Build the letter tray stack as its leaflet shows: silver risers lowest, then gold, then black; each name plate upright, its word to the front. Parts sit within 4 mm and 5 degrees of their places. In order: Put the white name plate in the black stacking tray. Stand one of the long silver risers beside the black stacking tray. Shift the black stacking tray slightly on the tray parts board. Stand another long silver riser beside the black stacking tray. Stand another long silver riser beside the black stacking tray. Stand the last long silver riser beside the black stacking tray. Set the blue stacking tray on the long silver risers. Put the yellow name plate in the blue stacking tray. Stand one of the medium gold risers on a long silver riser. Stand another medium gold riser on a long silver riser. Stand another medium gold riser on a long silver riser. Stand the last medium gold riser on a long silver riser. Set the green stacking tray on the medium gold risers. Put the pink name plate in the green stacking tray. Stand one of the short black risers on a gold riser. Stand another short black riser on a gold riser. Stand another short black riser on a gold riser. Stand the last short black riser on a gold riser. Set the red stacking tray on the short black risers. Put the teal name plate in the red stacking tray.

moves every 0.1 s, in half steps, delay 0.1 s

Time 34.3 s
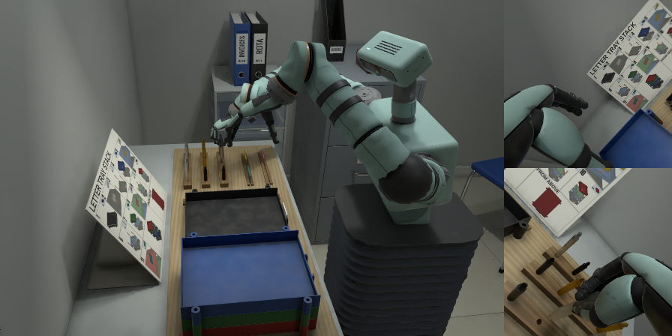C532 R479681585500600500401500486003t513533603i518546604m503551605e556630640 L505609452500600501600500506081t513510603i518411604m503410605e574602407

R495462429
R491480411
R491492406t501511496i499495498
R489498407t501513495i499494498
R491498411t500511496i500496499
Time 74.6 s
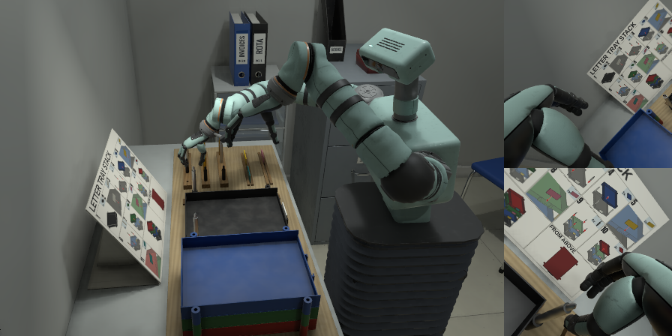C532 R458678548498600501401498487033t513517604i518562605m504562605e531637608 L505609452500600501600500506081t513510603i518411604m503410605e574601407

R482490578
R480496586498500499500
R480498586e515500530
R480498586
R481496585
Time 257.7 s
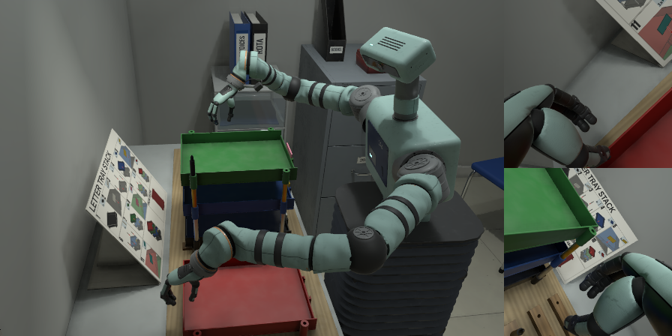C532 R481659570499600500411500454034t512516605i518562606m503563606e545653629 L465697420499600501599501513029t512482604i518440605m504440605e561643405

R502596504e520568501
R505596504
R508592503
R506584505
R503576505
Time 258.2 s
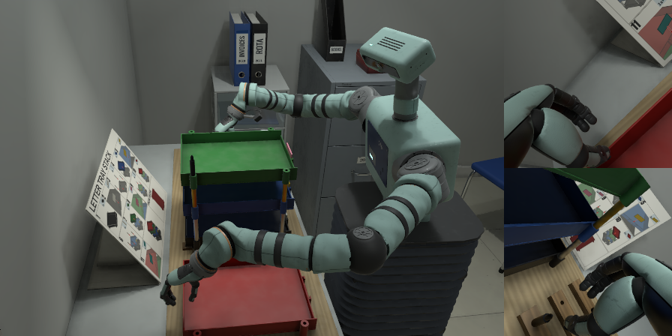C532 R482685571500600500411500454034t512516605i518562606m503563606e553669630 L465697420499600501599501513029t512482604i518440605m504440605e561643405

R502566504
R503556502
R503544500e512532489
R503534500e509528489
R503522500
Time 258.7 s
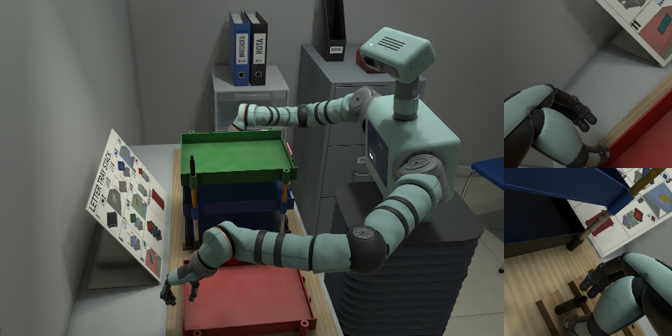C532 R482702572500600500411500454034t512516605i518562606m503563606e557678629 L465697420499600501599501513029t512482604i518440605m504440605e561643405

R503512500
hold
hold
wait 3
R500496497
hold
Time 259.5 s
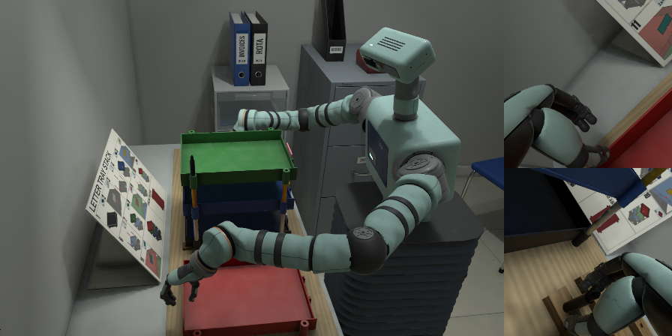C532 R482705572500600500411500454034t512516605i518562606m503563606e557679628 L465697420499600501599501513029t512482604i518440605m504440605e561643405

hold
hold
R500500500t500506500i500494500m500494500
R498502499
R498502499i500493500m500494500
R500500500t500505500i500493500m500494500
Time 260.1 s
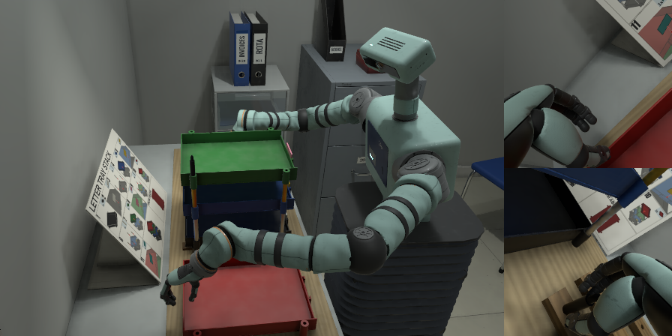C532 R481705571500600500411500454024t513521605i518557606m503558606e557679627 L465697420499600501599501513029t512482604i518440605m504440605e561643405

Rt500504500i500493500m500494500
R502498501t500504500i500493500m500494500
Rt500504500m500494499
Rt500505500
Rt500505500m500497500
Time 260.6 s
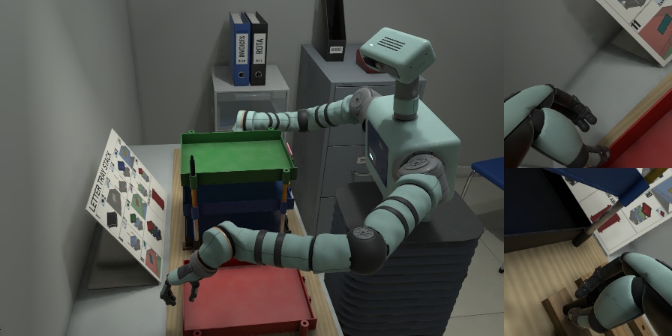C532 R481706571500600500411500454011t513526605i518549606m503549605e557680627 L465697420499600501599501513029t512482604i518440605m504440605e561643405

Rt500502499i499496499m500499500
Rt501505498i499493497m500499499
Rt501503498i499494498
Rt501506498i500494498m500498499
Ri500495499
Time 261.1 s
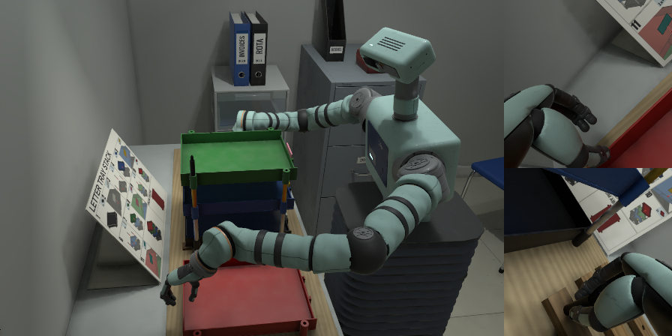C532 R481706571500600500411500454007t512527604i518547605m503547604e557680627 L465697420499600501599501513029t512482604i518440605m504440605e561643405

hold
Rt501507498i499494498
Rt501508498
Rt501509498i499493498m500498500
hold
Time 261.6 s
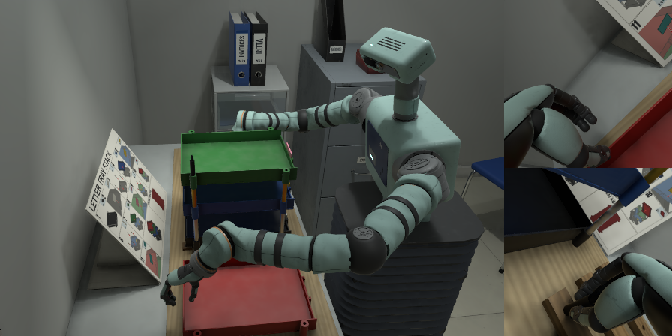C532 R481706571500600500411500454007t512527604i518546606m503547604e557680627 L465697420499600501599501513029t512482604i518440605m504440605e561643405

hold
Rm501498499
hold
hold
R502492501
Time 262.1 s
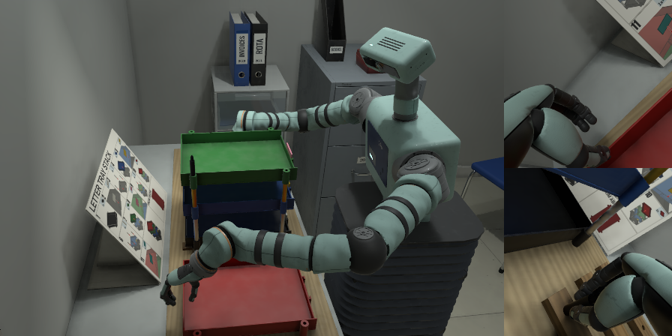C532 R481706571500600500411500454006t512528604i518546606m504546605e557680627 L465697420499600501599501513029t512482604i518440605m504440605e561643405

R502486501
R502476501t501506499i500495498
R502468501
R503458500
R503448500m500499499
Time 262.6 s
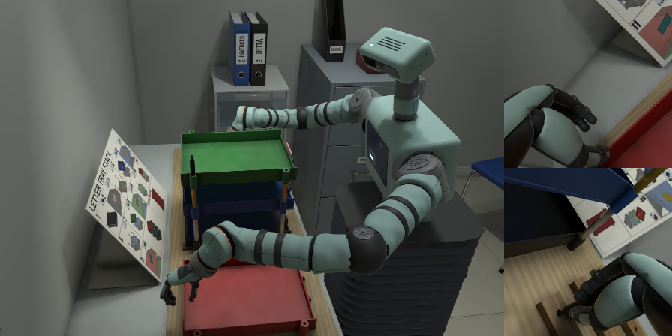C532 R481699571500600500411500454007t512527605i518546606m504546605e555676628 L465697420499600501599501513029t512482604i518440605m504440605e561643405

R502438501t502506498
R500426500t502505499i499496499
R502416501
R502408501t501506498i499495498
R503404500e474450494
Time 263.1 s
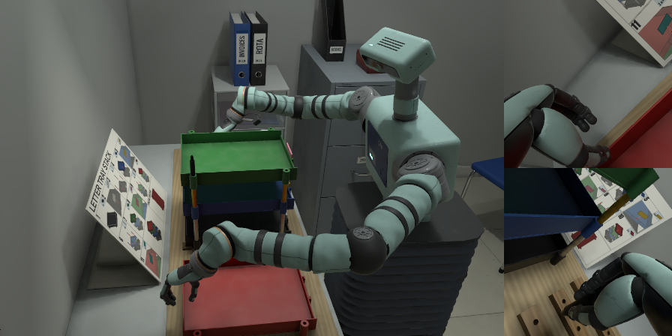C532 R481679571500600500411500454007t513527605i518546606m504546604e549663630 L465697420499600501599501513029t512482604i518440605m504440605e561643405

R503404500
R503406500t501507498
R503406502t501508498i500494498m500498499
R504406501
R506404499
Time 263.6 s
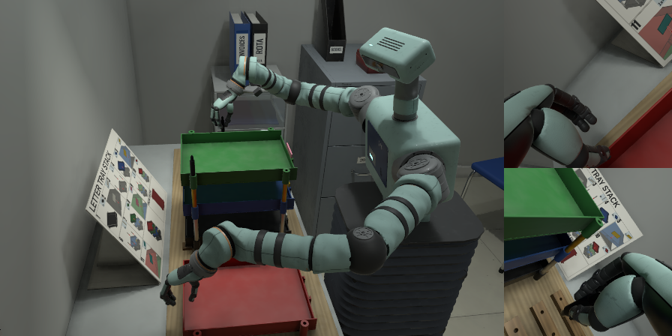C532 R481656571500600500411500454006t513528604i518546606m504546604e545651629 L465697420499600501599501513029t512482604i518440605m504440605e561643405

R511408483
R520420465e477452471
R535444446499500502500
R545470431
R551486426t501508498
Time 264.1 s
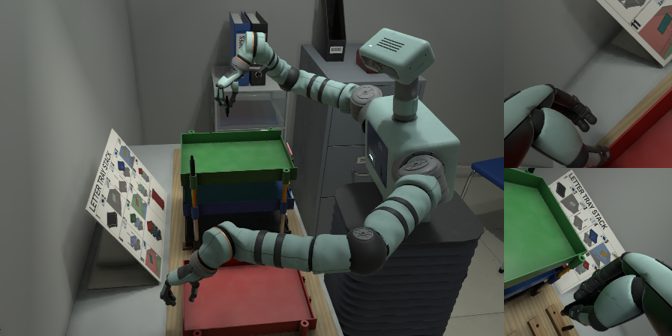C532 R487636560499600500411499454006t513528604i519546606m504546604e539634623 L465697420499600501599501513029t512482604i518440605m504440605e561643405

R553496424499500502500t501509497i499493497m500497499
R551500426t501510497
R553500424497498500500t502511497i499492497e478490460
R551500423e478488454
R550498425499500502500e479480450
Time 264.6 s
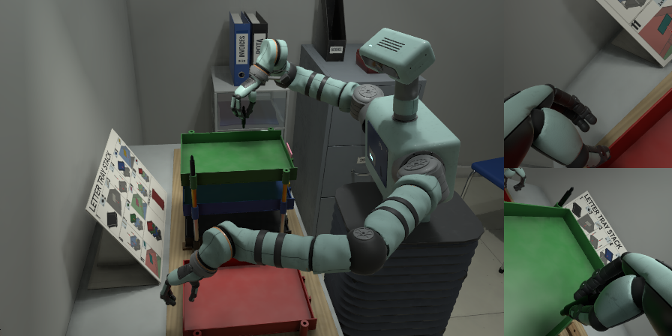C532 R501636538498600499411498454005t513528604i519546606m504546605e534628613 L465697420499600501599500513029t512482604i518440605m504440605e561643405

R550496425e481476447
R549496422e482476439
R551496420497500500500t501509497i499493497
R551498423498500503500
R551496423
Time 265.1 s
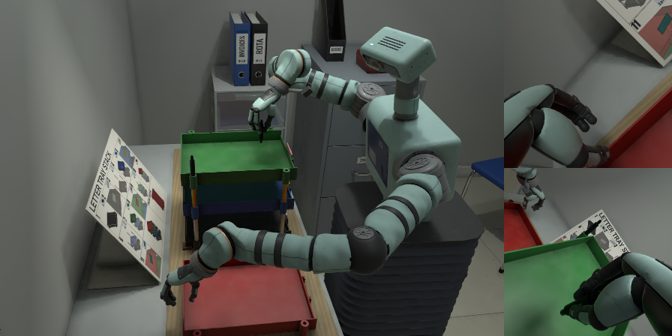C532 R513636518497600499411497454005t513528604i519546606m504546605e531621600 L466697420499600501599500513029t512482604i518440605m504440605e561642405

R550494425e493478428
R546496432497498500500t501510497m500497498
R542498441
R536498452
R530500460499500502500
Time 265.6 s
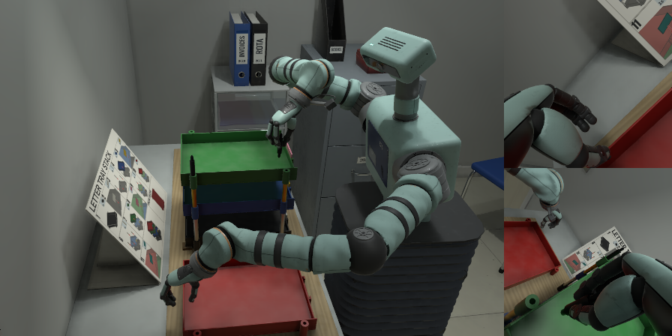C532 R526636497496600498411496454005t513528604i519546605m503546604e530612579 L465697420499600501599501513029t512482604i518440605m504440605e561642405

R522506472
R514514483
R508516493t502509497i499494498
R503510502t501507498i499495498m500498499
R502504504
